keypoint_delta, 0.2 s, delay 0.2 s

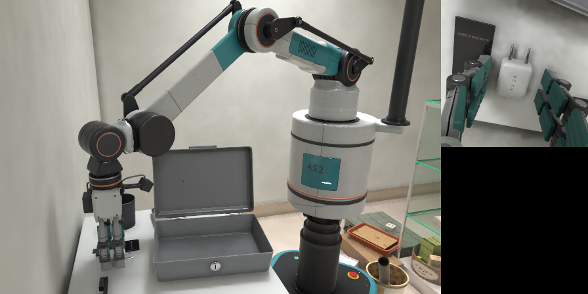R -233 438 637, 0 100 0, 27 0 -96, 62. Camera 469, 0 30 95, 100 -1 0

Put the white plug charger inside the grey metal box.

R500501500509499469491499533
